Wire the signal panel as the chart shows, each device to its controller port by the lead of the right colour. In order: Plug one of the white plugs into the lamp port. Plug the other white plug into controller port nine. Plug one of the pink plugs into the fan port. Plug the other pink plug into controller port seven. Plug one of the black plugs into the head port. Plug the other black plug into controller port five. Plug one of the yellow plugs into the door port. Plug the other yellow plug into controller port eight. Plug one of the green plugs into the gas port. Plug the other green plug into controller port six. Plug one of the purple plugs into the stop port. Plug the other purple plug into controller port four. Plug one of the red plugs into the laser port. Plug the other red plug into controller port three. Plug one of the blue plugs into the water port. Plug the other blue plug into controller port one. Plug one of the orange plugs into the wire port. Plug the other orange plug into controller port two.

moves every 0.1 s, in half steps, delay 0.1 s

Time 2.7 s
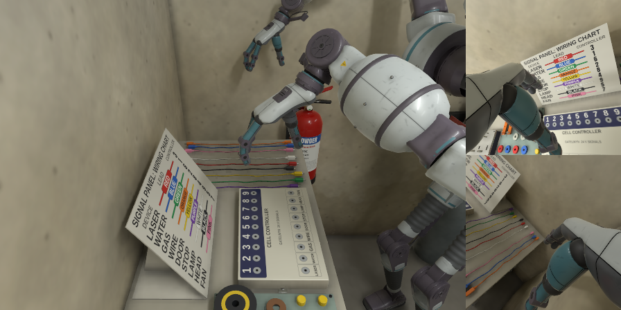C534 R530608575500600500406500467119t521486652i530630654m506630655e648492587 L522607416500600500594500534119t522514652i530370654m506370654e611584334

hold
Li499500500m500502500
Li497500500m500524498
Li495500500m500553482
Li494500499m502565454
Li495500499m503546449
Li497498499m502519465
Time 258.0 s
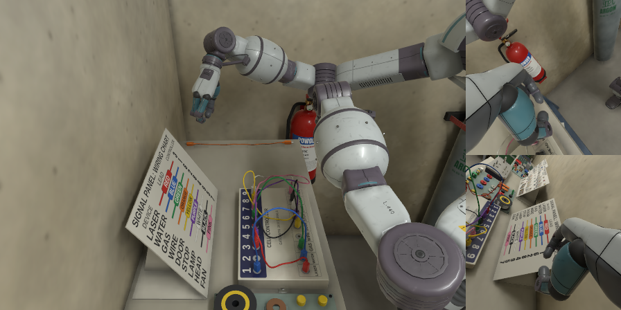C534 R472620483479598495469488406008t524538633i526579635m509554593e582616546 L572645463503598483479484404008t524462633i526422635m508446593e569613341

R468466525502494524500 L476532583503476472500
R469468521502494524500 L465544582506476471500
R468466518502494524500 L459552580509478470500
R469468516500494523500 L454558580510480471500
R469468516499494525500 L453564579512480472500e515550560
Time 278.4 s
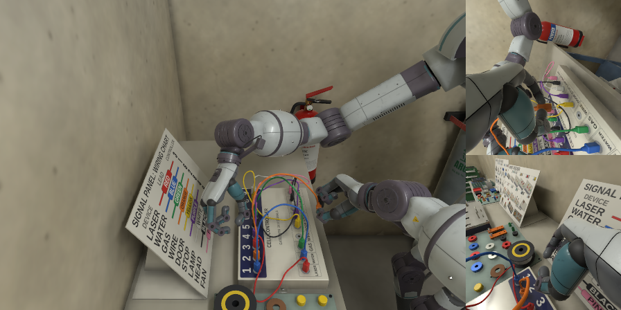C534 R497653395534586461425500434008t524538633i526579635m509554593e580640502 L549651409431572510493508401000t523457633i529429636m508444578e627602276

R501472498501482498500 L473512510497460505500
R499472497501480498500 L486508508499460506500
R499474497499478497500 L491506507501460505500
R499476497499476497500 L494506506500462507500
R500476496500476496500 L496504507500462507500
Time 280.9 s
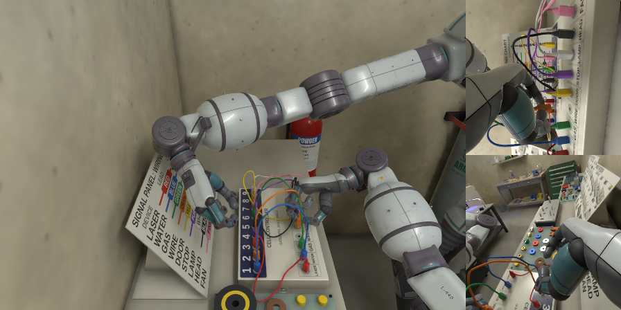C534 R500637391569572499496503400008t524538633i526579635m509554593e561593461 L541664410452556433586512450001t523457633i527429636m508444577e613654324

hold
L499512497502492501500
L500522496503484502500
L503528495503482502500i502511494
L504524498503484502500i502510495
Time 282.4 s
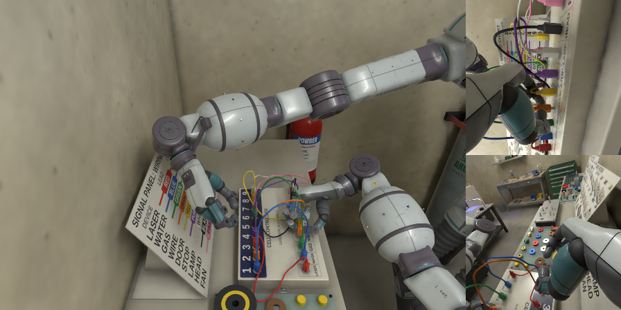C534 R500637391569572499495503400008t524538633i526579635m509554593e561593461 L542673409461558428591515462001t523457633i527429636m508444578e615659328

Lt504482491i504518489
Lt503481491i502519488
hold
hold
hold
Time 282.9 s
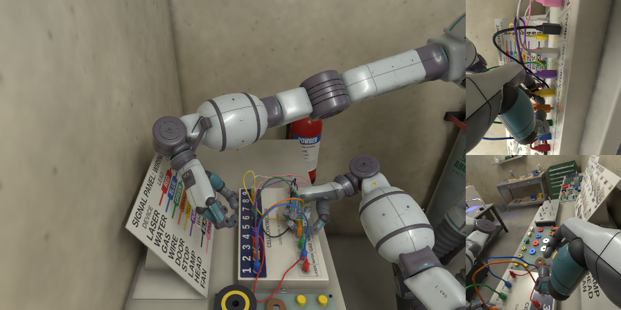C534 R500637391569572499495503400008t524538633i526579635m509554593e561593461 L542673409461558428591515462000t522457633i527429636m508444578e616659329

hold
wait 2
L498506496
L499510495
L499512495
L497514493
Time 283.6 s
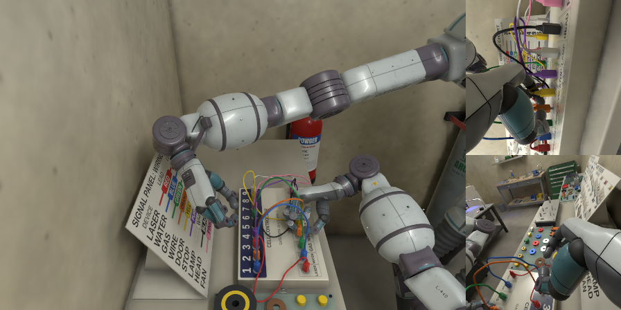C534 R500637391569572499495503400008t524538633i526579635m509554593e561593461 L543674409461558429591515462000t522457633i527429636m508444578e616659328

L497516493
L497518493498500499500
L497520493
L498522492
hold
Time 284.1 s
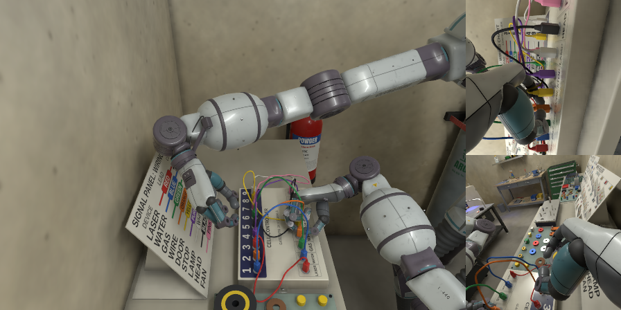C534 R500637391569572499495503400008t524538633i526579635m509554593e561593461 L543675409461559429591516462000t521457633i527429636m508444578e617660328

L497516493
hold
hold
hold
L499510495497500501500t505483492i503517490m500501501
L498504496498500499500t504492496i502508494m500501506
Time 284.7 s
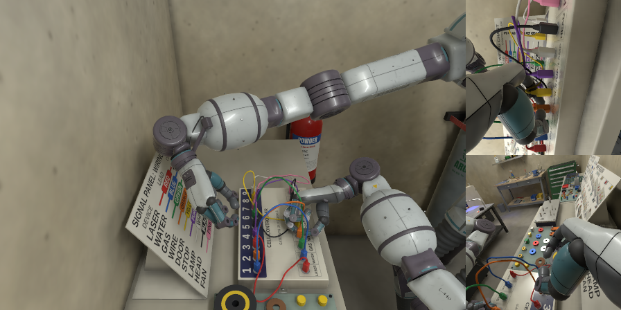C534 R500637391569572499496503400008t524538633i526579635m509554593e561593461 L543675409460560430591517462000t521456633i529429636m508444579e617660327

L497502498498500499500t503502500i498498498m500502510
Lt502506501i495493499m500500507
L498500499t503506501i498492500m500500508
Li498493501m500500506
L499500497t501501500i498496500
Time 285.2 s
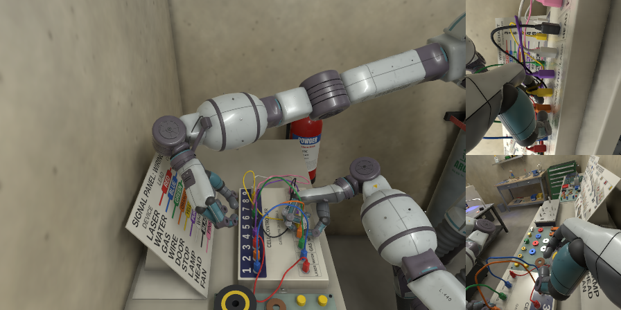C534 R500637391569572499495503400008t524538633i526579635m509554593e561593462 L542675409460560431591516462009t524462633i527421635m508446592e617660327

R499502502 L499496497
R497502512 L499476497
R496500526499502502500e494520552 L499452497t499499500i499501500e478488501
R494500545500506504500e492530588 L503434499498504499500i500502500e473480495
R494502561499508506500e495532602 L503430502501510498500e478476487
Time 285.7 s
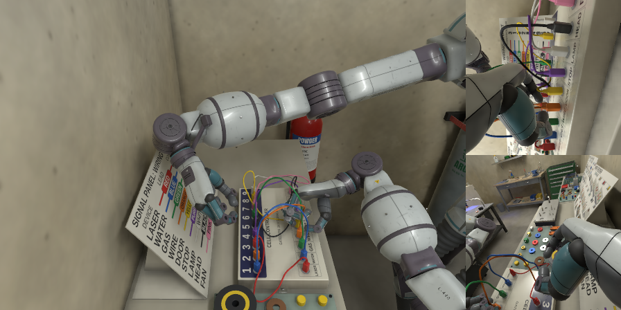C534 R499637394568573499495503400008t524538633i526579636m509554593e561595466 L542668408460560430591516462009t524462633i526419635m508446593e615659327

R491502565499510506500e499530595 L501438498502520497500i500502500e490470466
R494502561499510506500 L499452495503530495500e501462444
R494504552500508504500 L501468491504536493500e509456431
R493500547498506503500 L498474492505538491500
R493500543499506502500 L498478492503538490500
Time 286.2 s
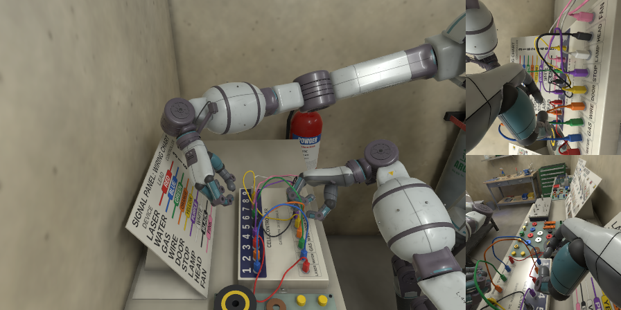C534 R497637409563577494487503401008t524538633i526579635m509554593e561602489 L542655408448563442580514442007t524462633i526422635m508446593e613650317

R494502541501506503500 L499482495502538492500
R494500541500504504500 L499484495502538492500
R494500541500504504500 L498484492502538492500
R496502542501506503500 L498484492501538494500
R495500544501506503500 L498484492501538494500
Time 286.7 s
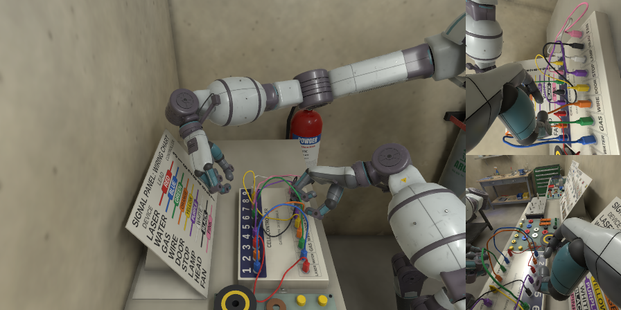C534 R495637421560579491482502402008t524538633i526579635m509554593e563605502 L541650407435567465555509417007t524462633i526422635m508446593e618633296

R493500547500506504500 L499480490499540495500
R493500551500506504500e510504550 L502476489498540496500
R493502554500508504500e512504554 L505474487498540499500
R492500556500508504500 L511474486497538501500
R492498556500508507500 L517474482496538502500
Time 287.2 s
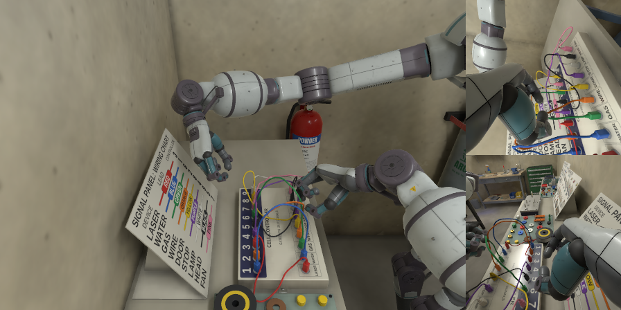C534 R493637434556582487476501403008t524538633i526579635m509554593e566607515 L542643406428568486524505403007t524462633i526422635m508446593e625613281

R493500554501506505500 L523476481496538502500
R494502552501506505500 L527478479497538505500
R493500554500506504500 L528478477498538508500
R493500554500508504500 L533480476498538511500
R493500554501508505500 L533480476498536511500
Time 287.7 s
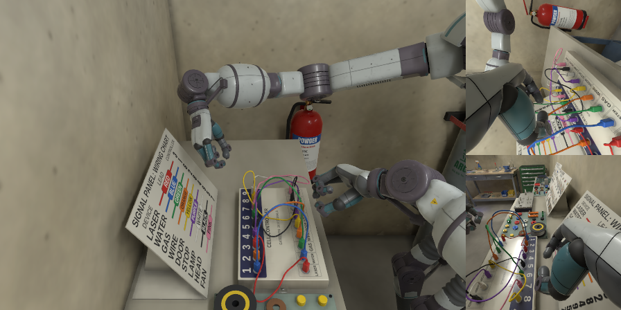C534 R491638448551585484469500405008t524538633i526579635m509554593e570608526 L549637402422562509490502401007t524462633i526422635m508446593e637594270

R494500550501506505500 L533482476498534511500
R494500545501506505500e512494535 L532482477500532512500
R495500532 L520488482501522510500e534452486
hold
L499502497
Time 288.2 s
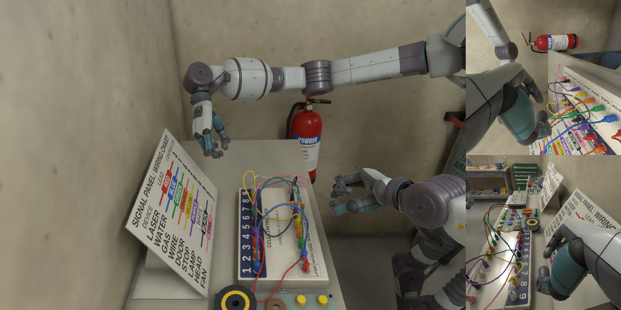C534 R490637457547587483465500406008t524538633i526579635m509554593e572608533 L556632398421555526469499405007t524462633i526422635m508446593e647580265

hold
R500500500
hold
L502498501
L502498504
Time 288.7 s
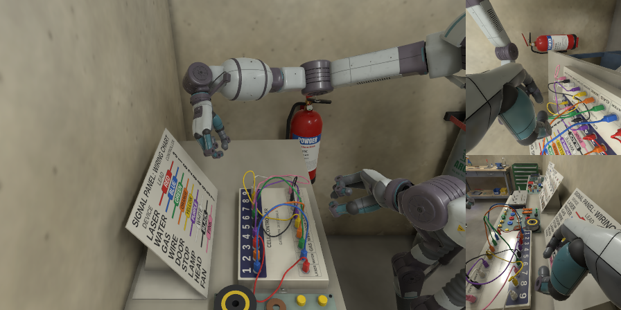C534 R490637457547587483466500406008t524538633i526579635m509554593e572608533 L556633398421556526469500405007t524462633i526422635m508446593e647581265

hold
hold
hold
hold
hold
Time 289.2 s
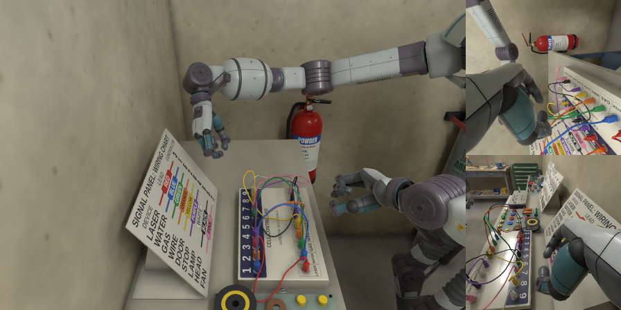C534 R490638457547587483465500406008t524538633i526579635m509554593e572608533 L556633398421556526469500405007t524462633i526422635m508446593e646581265

hold
hold
hold
hold
hold
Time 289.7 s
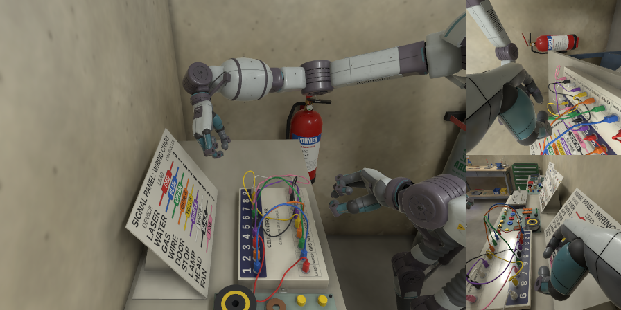C534 R490637457547587483465500406008t524538633i526579635m509554593e572608533 L556633398421556526469500405007t524462633i526422635m508446593e646581265

done
